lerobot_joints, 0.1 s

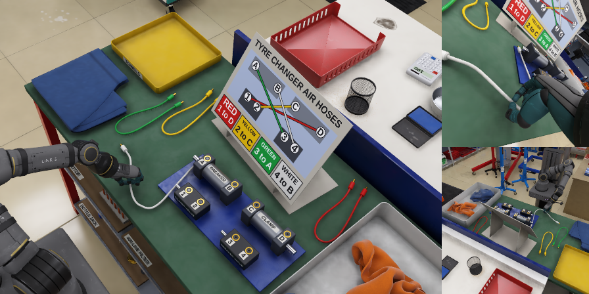R joints 73 -54 104 121 30 34 55, 404 191 17, 0 1 -100, 83 -55 0, 0, tips 15 30 91, 16 45 92, 6 38 53. Torso joints 531. Base. Camera 36 -594 1315, 41 45 -80, 77 -63 4
{"j1.pos": 72.7, "j2.pos": -54.2, "j3.pos": 104.3, "j4.pos": 120.9, "j5.pos": 29.6, "j6.pos": 33.9, "j7.pos": 55.1, "grip.pos": 0, "thumb_x.pos": 14.7, "thumb_y.pos": 30.2, "thumb_z.pos": 91.3, "index_x.pos": 15.6, "index_y.pos": 44.7, "index_z.pos": 92.2, "middle_x.pos": 5.6, "middle_y.pos": 37.5, "middle_z.pos": 53.1, "t1.pos": 531.4, "forward.pos": 0.0, "left.pos": 0.0, "turn_left.pos": 0.0}

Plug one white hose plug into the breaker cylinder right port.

{"j1.pos": 71.0, "j2.pos": -53.1, "j3.pos": 101.5, "j4.pos": 120.7, "j5.pos": 28.2, "j6.pos": 36.0, "j7.pos": 54.8, "grip.pos": 1, "thumb_x.pos": 14.9, "thumb_y.pos": 36.0, "thumb_z.pos": 88.7, "index_x.pos": 16.3, "index_y.pos": 39.1, "index_z.pos": 89.1, "middle_x.pos": 5.6, "middle_y.pos": 37.6, "middle_z.pos": 53.0, "t1.pos": 531.4, "forward.pos": 0.0, "left.pos": 0.1, "turn_left.pos": 0.0}
